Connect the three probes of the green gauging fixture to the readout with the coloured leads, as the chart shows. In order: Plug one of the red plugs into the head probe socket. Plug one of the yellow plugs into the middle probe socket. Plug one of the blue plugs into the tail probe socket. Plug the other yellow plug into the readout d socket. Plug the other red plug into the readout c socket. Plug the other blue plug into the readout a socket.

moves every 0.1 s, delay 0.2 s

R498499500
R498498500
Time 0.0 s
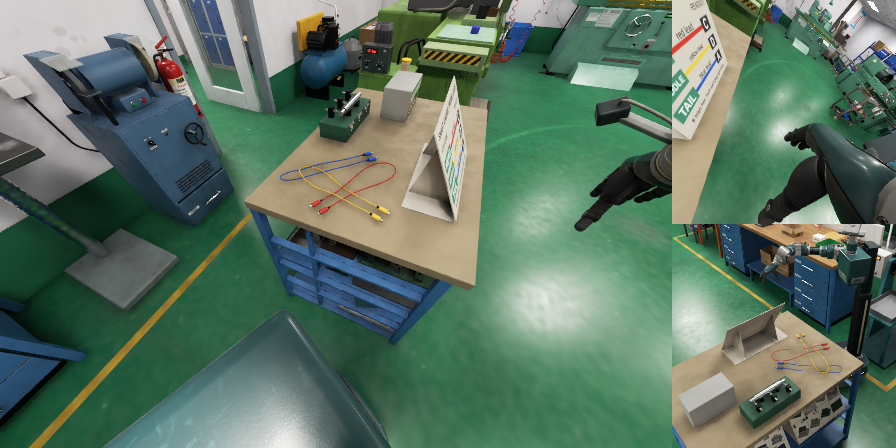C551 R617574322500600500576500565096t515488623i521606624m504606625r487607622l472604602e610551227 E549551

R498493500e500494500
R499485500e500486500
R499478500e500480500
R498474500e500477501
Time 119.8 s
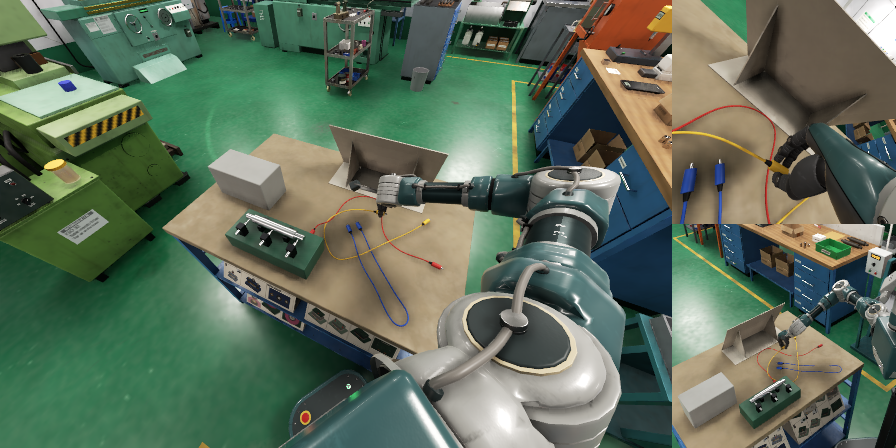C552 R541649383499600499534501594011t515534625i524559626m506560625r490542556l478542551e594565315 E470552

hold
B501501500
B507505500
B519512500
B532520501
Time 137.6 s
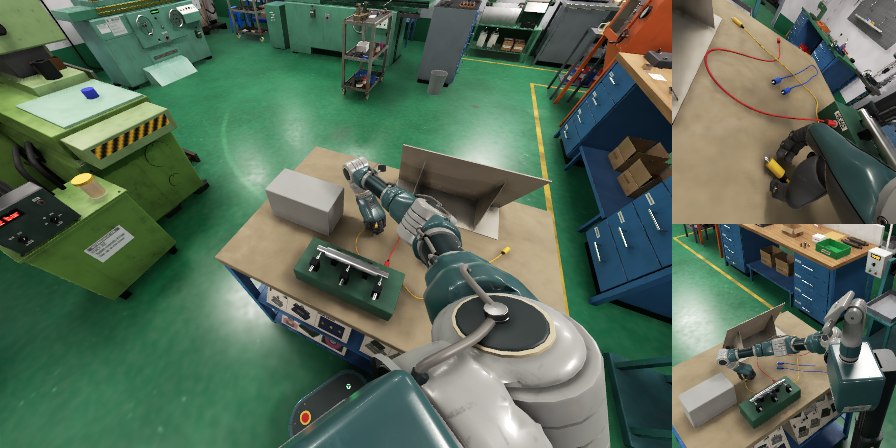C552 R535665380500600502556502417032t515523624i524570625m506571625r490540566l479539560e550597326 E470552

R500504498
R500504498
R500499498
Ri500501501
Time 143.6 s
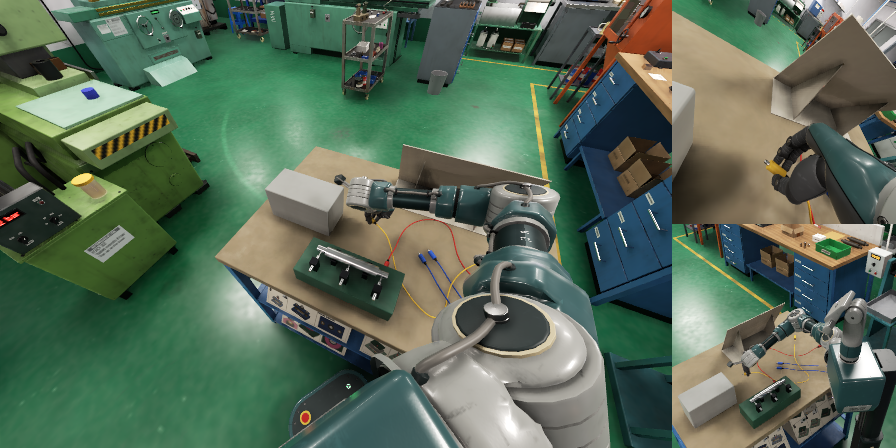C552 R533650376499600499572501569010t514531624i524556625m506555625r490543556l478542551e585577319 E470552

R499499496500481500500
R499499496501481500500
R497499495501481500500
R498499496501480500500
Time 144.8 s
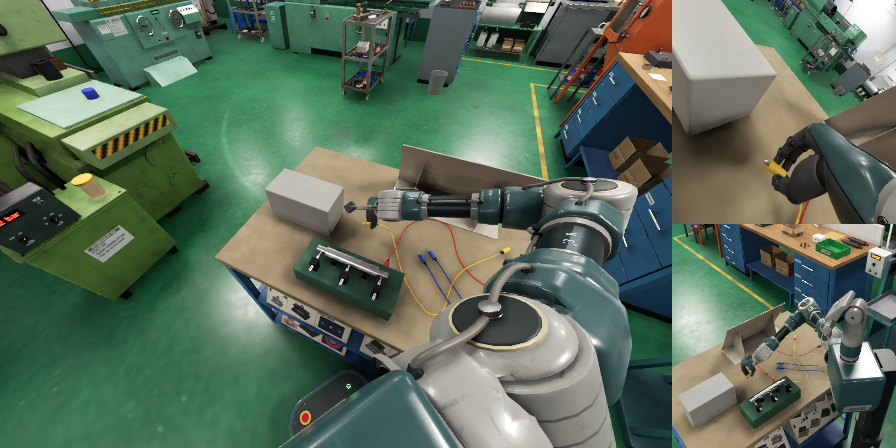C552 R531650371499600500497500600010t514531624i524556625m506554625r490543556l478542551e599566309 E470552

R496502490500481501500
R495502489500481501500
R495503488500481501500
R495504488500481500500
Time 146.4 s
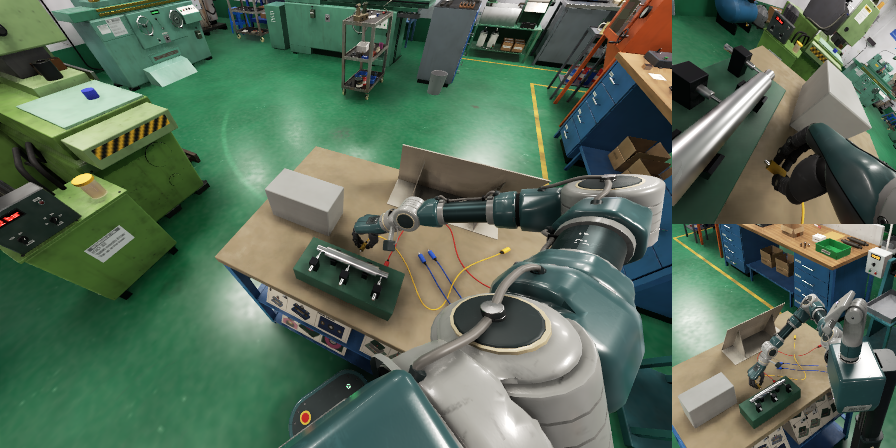C552 R523657353499600499410500544010t514531624i524556625m506554625r490543556l478542551e601563307 E470552

hold
hold
hold
hold
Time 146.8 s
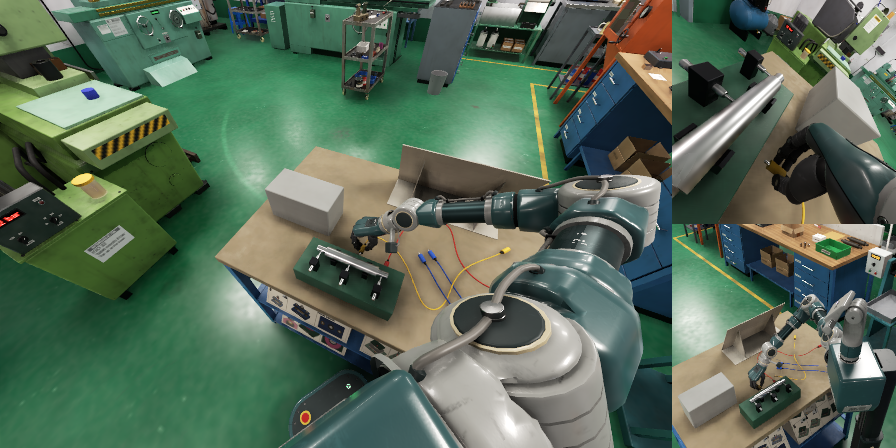C552 R522658352499600499408499539010t514531624i524556625m506554625r490543556l478542551e601563307 E470552

hold
R498499498
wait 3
R498500497
R497500497500499500500
R496500496
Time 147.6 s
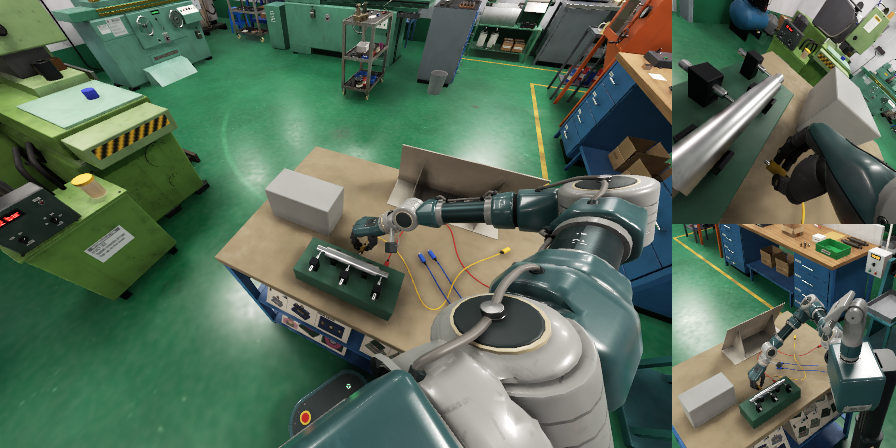C552 R522658352499600499408500539010t514531624i524556625m506554625r490543556l478542551e601563307 E470552

R496499497
R496499496501499499500
R496498496
R496499495
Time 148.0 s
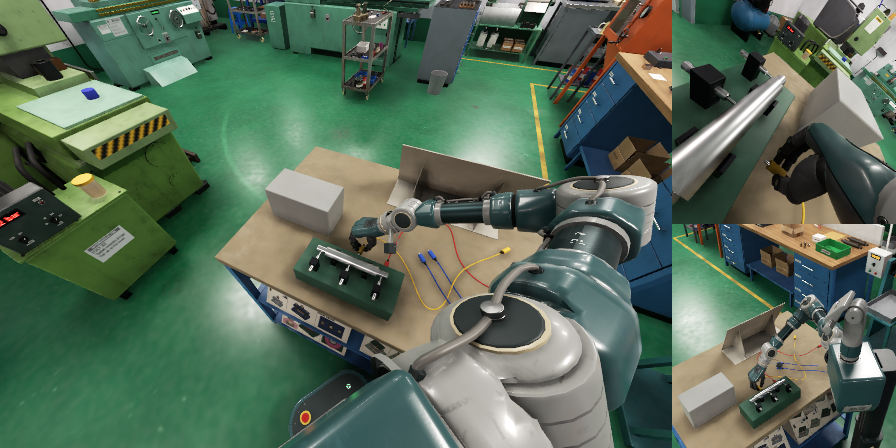C552 R521658351499600498408500538010t514531624i524556625m506554625r490543556l478542551e601564307 E470552

R497499496
R498500495
R498499495
R498499495
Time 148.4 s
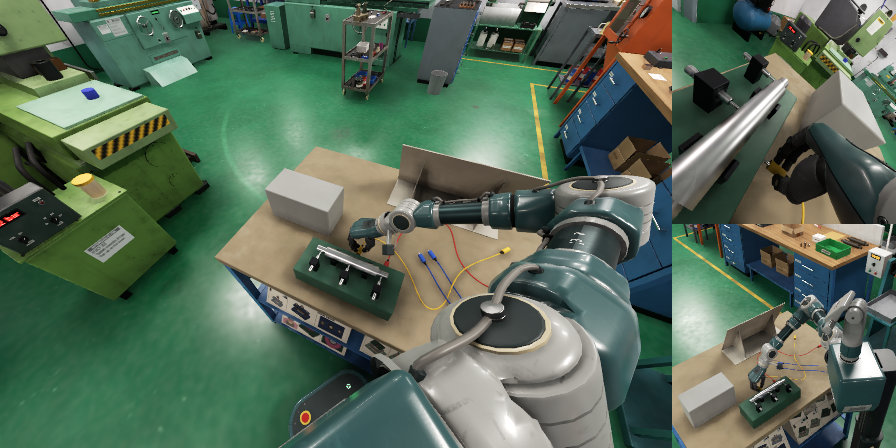C552 R520658350500600499407500537010t514531624i524556625m506554625r490543556l478542551e601564308 E470552

R498499495i498491497m500493497
R498499495
R498499495
R497499495
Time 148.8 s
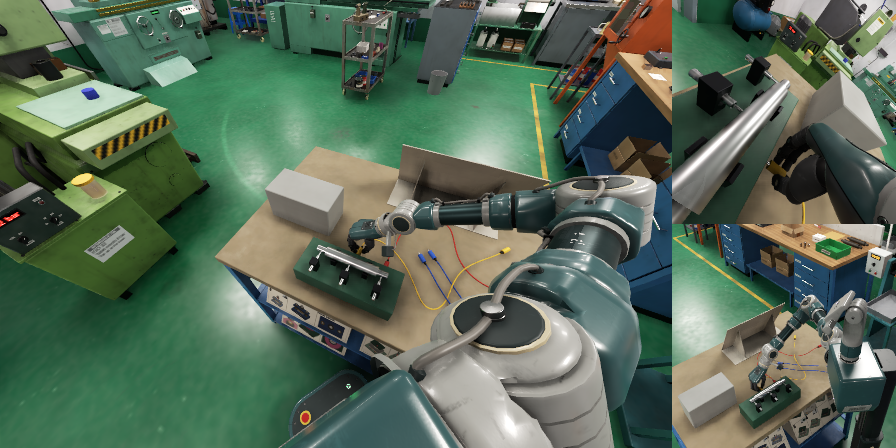C552 R520658349500600499407500537010t514531624i524556625m506555625r490543556l478542551e601564307 E470552

R498500495
R498500494
R497500494
R499499498
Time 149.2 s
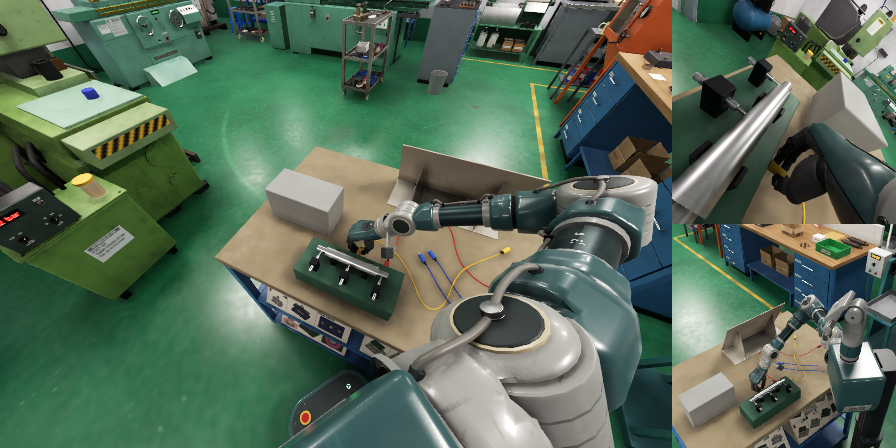C552 R519658348500600499407500537010t515531624i524556626m506555626r490543556l478542551e601563307 E470552

hold
hold
hold
hold
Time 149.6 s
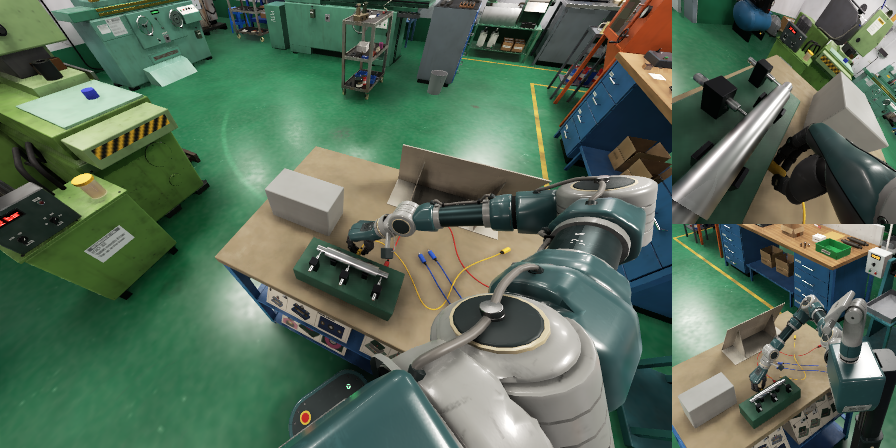C552 R519658348500600499407500537010t515531624i524556626m506555626r490543556l478542551e601563307 E470552

hold
Rt502520493i497488495m499491495
R499500497t502524491i497487494m499489494
hold
R498500496
R498500495
R497500495
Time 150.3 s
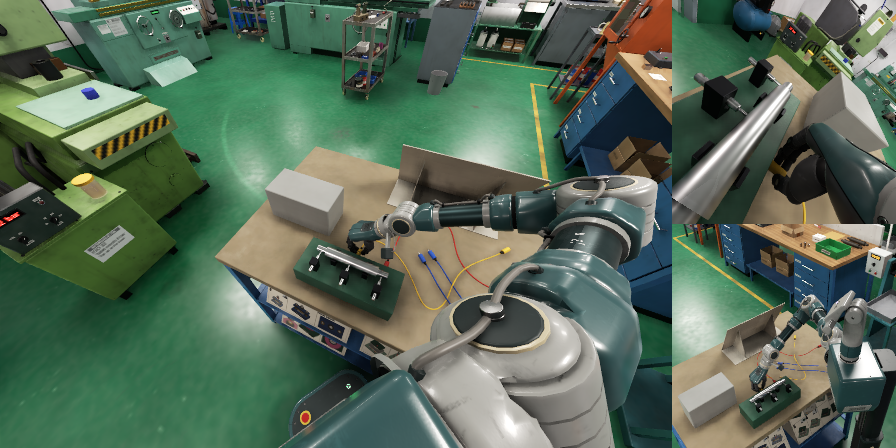C552 R519658348500600499407500537009t514531624i523556625m507554625r490543556l478542551e601563307 E470552

R497500494
R497500493
R497500492
hold
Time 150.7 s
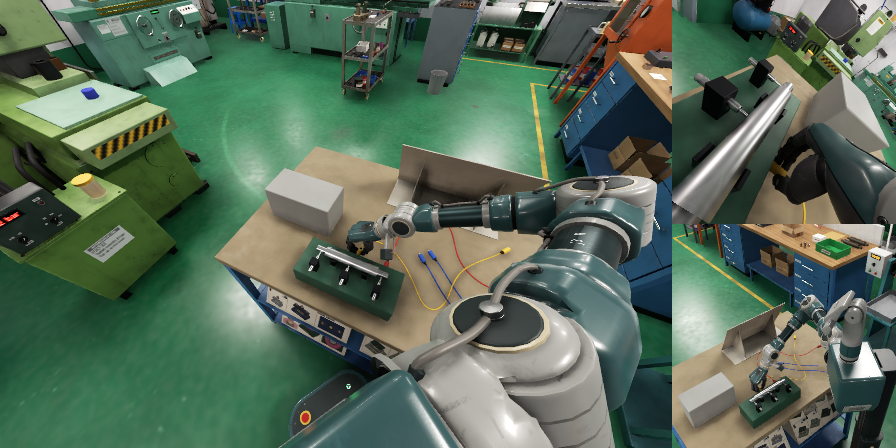C552 R519658347500600499407500538009t513531624i523555625m507554625r490543556l478542551e601564307 E470552

R497501492
R497501491
hold
R497500491
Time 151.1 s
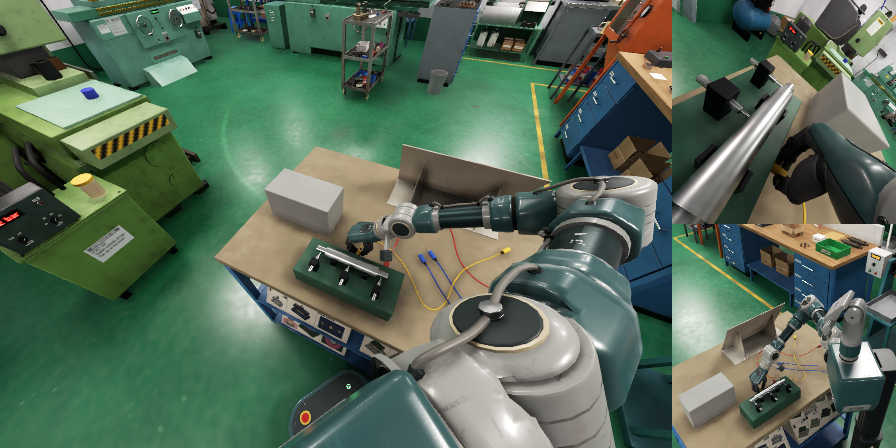C553 R518658346500600500407500538009t513531624i523555625m507555625r490543556l478542551e601564306 E470552

Rt505524492
hold
hold
hold
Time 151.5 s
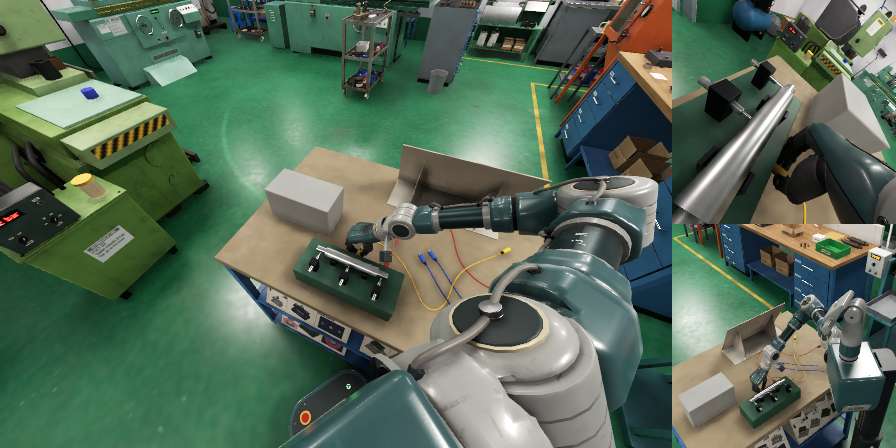C553 R518658346500600500407500538009t513531624i523555625m507555625r490543556l478542551e601563306 E470552

Rt506528489i498485494m499486493
Rt506530487i497484493m498485492
R497501493
R497501492
R497500492t506530487
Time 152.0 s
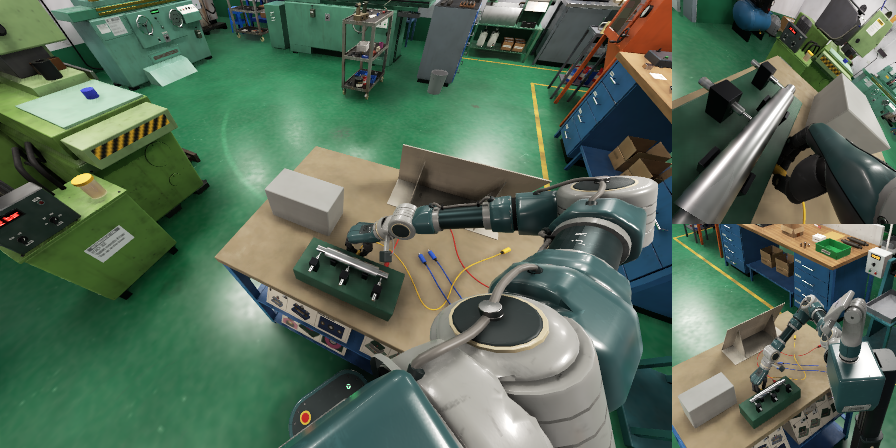C553 R518658346500600500407500538009t514531624i524555625m509554625r490543556l478542551e601563306 E470552

R497500492
R496501492
R496501491
R496501491
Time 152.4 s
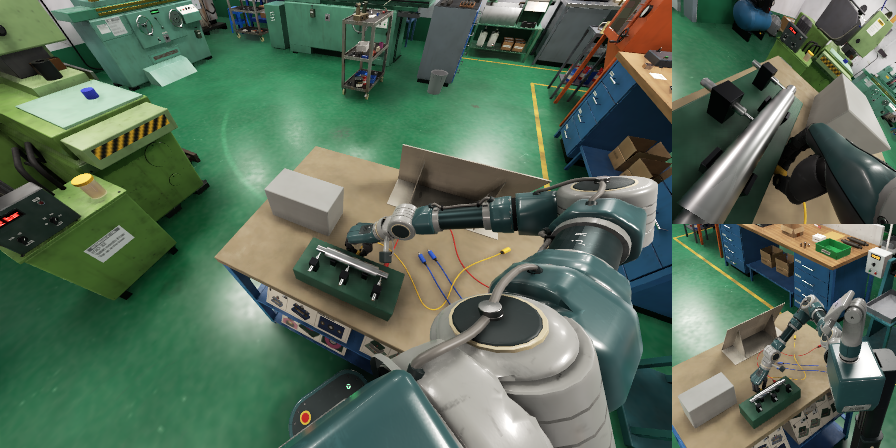C553 R518658346500600500407500538008t513531624i521555625m508554625r490543556l478542551e601563306 E470552

R496501490
hold
R496501490
hold
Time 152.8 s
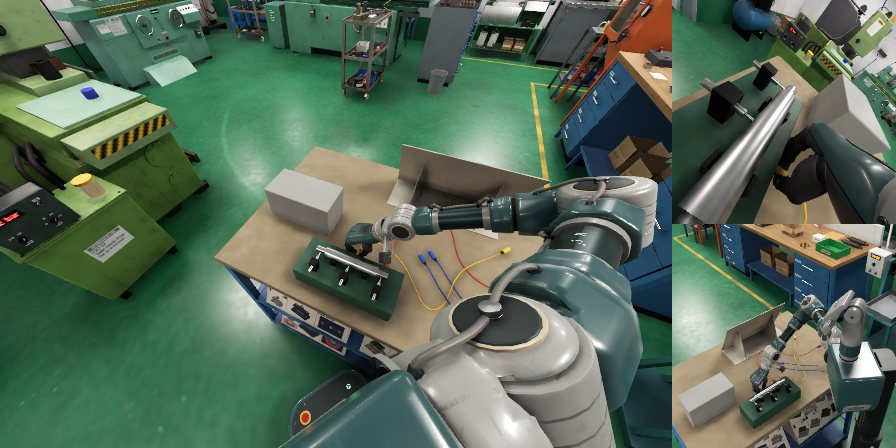C553 R517658345500600500407500538008t513531624i521555625m508554625r490543556l478542551e601564306 E470552

Rt509530487
hold
Rt509528489i500486494m497486492
R497501492t508525491i500488495m497487493
R498501494t508523492i500489496m497488494
R499501495t507522492i499490496m498489494
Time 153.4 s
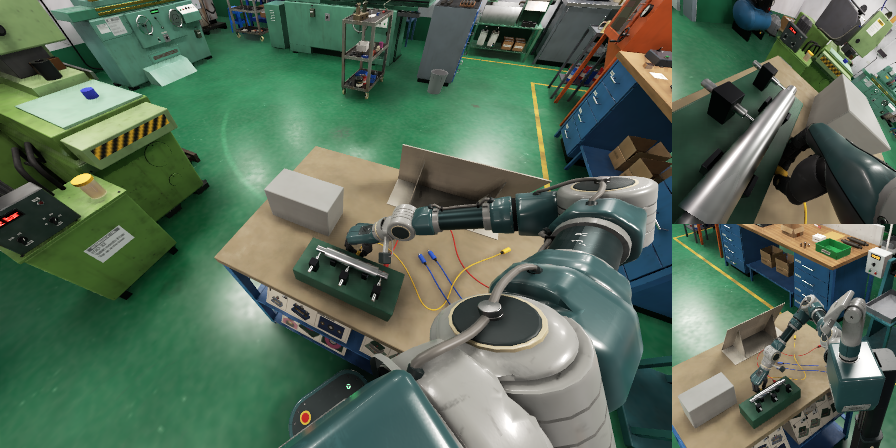C553 R517658345500600500407500538009t513531624i522555625m508554625r490543556l478542551e601563306 E470552

R499501496t507521493m499490495
R500501498i498490496
R500501499t506520493i498491496
R501501500
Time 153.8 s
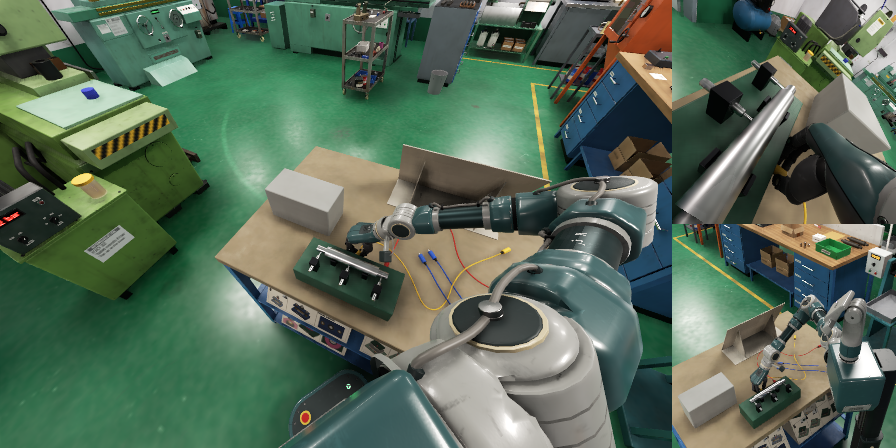C552 R518658346500600499407500538009t514531624i524555625m506554625r490543556l478542551e601564307 E470552

R501501502t506519494m500491495
Rt505519494
hold
Rt503519494m499491496
